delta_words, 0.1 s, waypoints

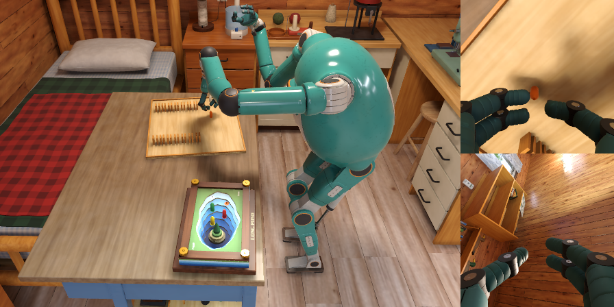R 45 577 1741, -42 -56 -72, 87 -47 -15, 20, tips 0 -20 145, 12 18 147, -12 18 147. L -79 868 1399, 1 100 -1, -64 0 -77, 15, tips 0 16 129, 12 -16 131, -12 -16 131. Base. Camera 1765, 0 62 78, 100 0 0

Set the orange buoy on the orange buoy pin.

R near 1 open 1i500500500m500501500 L away 4 tipaway 1 open 1t500502500i500499500m500499500 B500500500
